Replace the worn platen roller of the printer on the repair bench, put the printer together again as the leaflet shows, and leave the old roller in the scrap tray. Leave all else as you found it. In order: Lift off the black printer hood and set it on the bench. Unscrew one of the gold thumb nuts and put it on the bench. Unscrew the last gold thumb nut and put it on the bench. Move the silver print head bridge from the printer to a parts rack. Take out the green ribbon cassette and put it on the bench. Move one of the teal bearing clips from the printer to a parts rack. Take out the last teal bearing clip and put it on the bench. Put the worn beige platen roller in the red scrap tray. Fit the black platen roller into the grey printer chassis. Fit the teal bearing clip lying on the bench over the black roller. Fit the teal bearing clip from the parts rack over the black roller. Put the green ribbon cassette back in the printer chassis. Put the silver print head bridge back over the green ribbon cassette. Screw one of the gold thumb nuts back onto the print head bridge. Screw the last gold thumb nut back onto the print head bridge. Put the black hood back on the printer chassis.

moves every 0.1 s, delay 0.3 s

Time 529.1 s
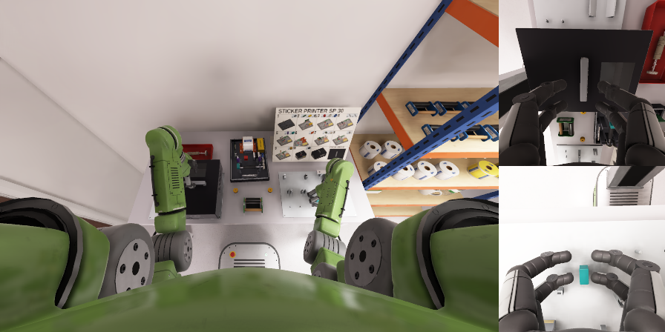C561 R585701311502597478400501497025t518479631i518520631m482520631r482480631e554637253 L436661324499600500499500600046t518531647i518469647m482469646r482531647e449621251 E500560

hold
R499499499
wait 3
R499500498
R499502498500499500500
R499503498
R499502499501499500500
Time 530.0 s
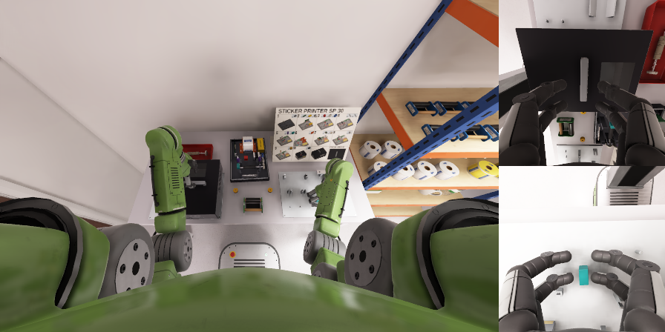C561 R585702311502598478400501497025t518479631i518520631m482520631r482480631e554637253 L436661324499600500499500600046t518531647i518469647m482469646r482531647e449621251 E500560

R498502499
R498502498500499500500
R499502498
hold
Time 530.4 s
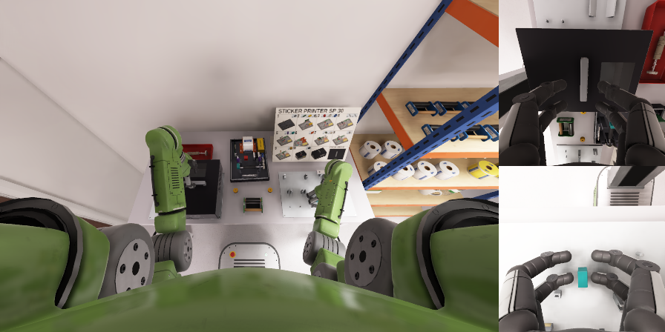C561 R585703311502598478400501496025t518479631i518520631m482520631r482480631e554638253 L436661324499600500499500600046t518531647i518469647m482469646r482531647e449621251 E500560

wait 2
Rt500506500i500495500m500495500r500505500
hold
Rt500506500i500495500m500495500r500505500
Ri500495500m500495500r500505500
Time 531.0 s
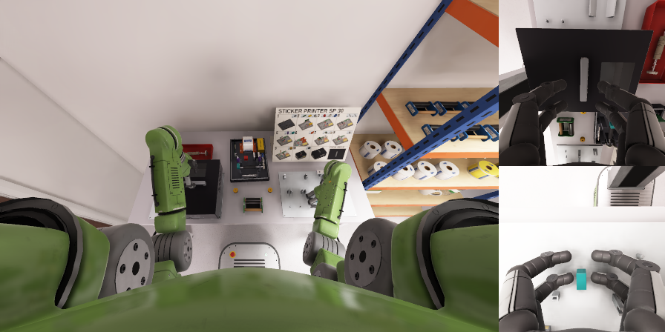C561 R584704310502598478400501495025t518479631i518520631m482520631r482480631e553638252 L436661324499600500499500600046t518531647i518469647m482469646r482531647e449621251 E500560

Rt500503500i500495500m500495500r500505500
Ri500495500m500495500r500502500
Rt500504499i500495500m500500499r500500499
Rt500504499i500495500r500500499
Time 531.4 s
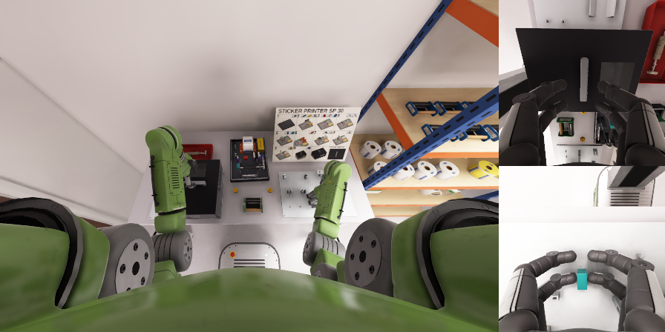C561 R584704310502598478400501495013t518486631i518515631m482515631r482485631e553638252 L436661324499600500499500600046t518531647i518469647m482469646r482531647e449621251 E500560

Rt500504500i500495500
Rt500504500i500495500
Rt500503500
Ri500499500
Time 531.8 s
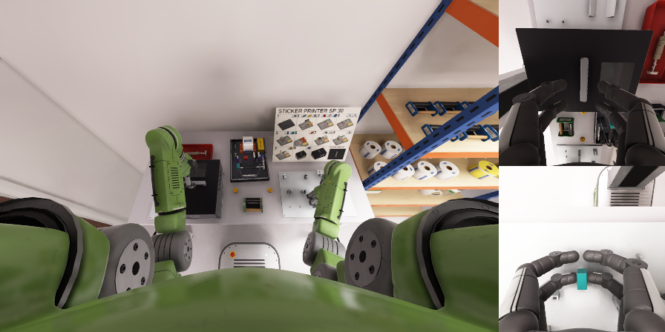C561 R584704310502598478400501495003t518490630i518509631m482514631r482485631e553638252 L436661324499600500499500600046t518531647i518469647m482469646r482531647e449621251 E500560

Rt500503497i500493495m500493496r500507496
Rt500508493i500485489m500484491r500516491
Rt500513489i500478482m500477485r500523485
Rt501514489i500477481m500476484r500524484
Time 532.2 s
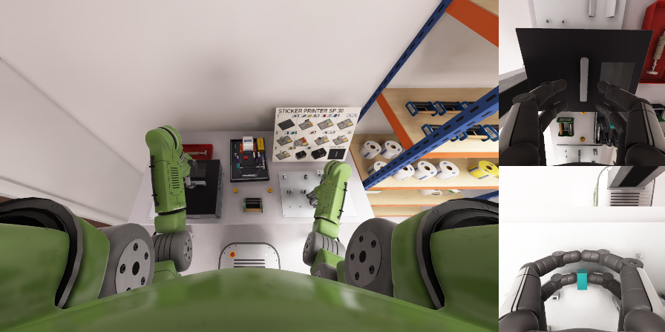C561 R584704310502598478400501495000t518493631i518506632m482514631r482486631e553638252 L436661324499600500499500600046t518531647i518469647m482469646r482531647e449621251 E500560

hold
R500500500t500514489
Ri500478483
Rr500524483
R500499499
hold
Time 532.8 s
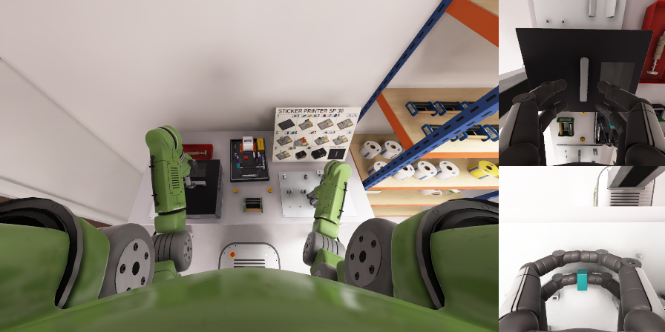C561 R584704310502598478400501495000t519494629i518504629m482513630r482487630e553638252 L436661324499600500499500600046t518531647i518469647m482469646r482531647e449621251 E500560

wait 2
R500497499
R500495499
R500493499
R499493499
hold
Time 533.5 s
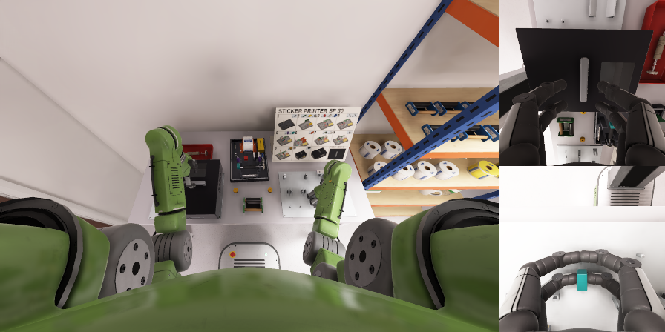C561 R584703311502598478400501495000t518494629i518504629m482513630r482487630e553638253 L436661324499600500499500600046t518531647i518469647m482469646r482531647e449621251 E500560

hold
hold
R497484501501501500500
R491471503
